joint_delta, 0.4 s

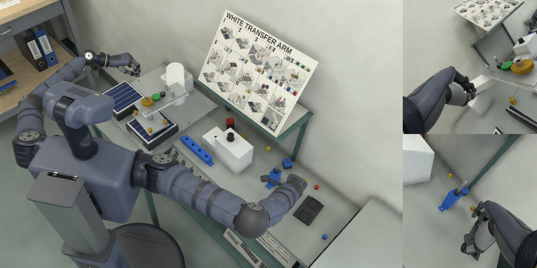R joints 61 121 -99 101 120 -18 -26, 265 -654 838, 1 1 -100, 97 -26 0, 29, tips 16 16 107, 16 77 108, 6 44 74, -10 40 66, -21 39 60. L joints 67 37 -58 77 114 -49 -50, 652 83 987, 20 -48 -86, -32 79 -52, 0, tips 15 -41 124, 23 -50 125, 7 -50 125, -10 -41 61, -22 -40 55. Torso joints 638. Base. Camera -496 -497 2101, 61 15 -78, 22 -98 -2

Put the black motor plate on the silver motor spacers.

R613435397300574463445499t500500500i500500500m500500500r500500500l501500499 Lt500496499i499502499m500502499r500500501l500500500 B500500500
